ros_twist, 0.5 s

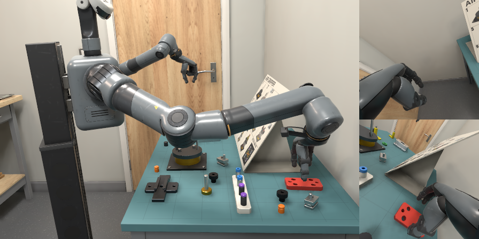R 592 -489 55, 0 2 -100, 44 90 2, 66, tips 17 6 124, 27 87 125, 6 88 125, -16 88 121. L 515 289 224, 1 0 -100, -98 -18 -1, 8, tips 17 -29 124, 25 -64 125, 6 -43 75, -13 -40 67. Base. Camera 37 -1168 467, 26 92 -28, 96 -29 -6

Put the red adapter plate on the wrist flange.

right_twist: {linear: {x: 0.002, y: -0.003, z: -0.019}, angular: {x: 0.00, y: 0.00, z: 0.00}}
right_gripper: {position: 0.066}
right_thumb: {thumb_x: 0.000, thumb_y: 0.000, thumb_z: 0.000}
right_index: {index_x: 0.000, index_y: 0.000, index_z: 0.000}
right_middle: {middle_x: 0.000, middle_y: 0.000, middle_z: 0.000}
right_ring: {ring_x: 0.000, ring_y: 0.000, ring_z: 0.000}
left_twist: {linear: {x: 0.000, y: 0.000, z: 0.000}, angular: {x: 0.00, y: 0.00, z: 0.00}}
left_gripper: {position: 0.008}
left_thumb: {thumb_x: 0.000, thumb_y: 0.000, thumb_z: 0.000}
left_index: {index_x: 0.000, index_y: 0.000, index_z: 0.000}
left_middle: {middle_x: 0.000, middle_y: 0.000, middle_z: 0.000}
left_ring: {ring_x: 0.000, ring_y: 0.000, ring_z: 0.000}
cmd_vel: {linear: {x: 0.000, y: 0.000}, angular: {z: 0.000}}
